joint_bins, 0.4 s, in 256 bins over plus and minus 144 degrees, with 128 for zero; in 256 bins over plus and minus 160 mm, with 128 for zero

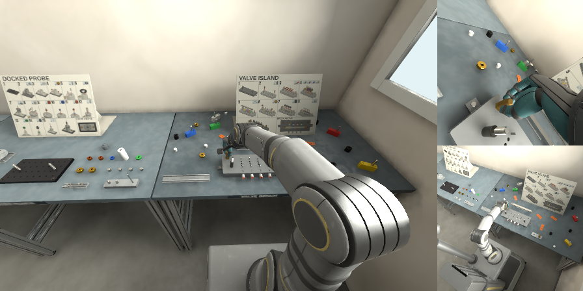R joints 15 1 26 116 4 27 -6, 481 104 60, -1 1 -100, 97 25 -1, 10, tips 11 27 105, 18 50 106, 3 48 105. Torso joints 425. Base. Camera 21 156 552, 72 -2 -69, -3 -100 0

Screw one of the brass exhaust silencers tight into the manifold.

119 134 130 122 97 148 187 0 129 129 127 128 128 128 128 128 128 128 128 128 128
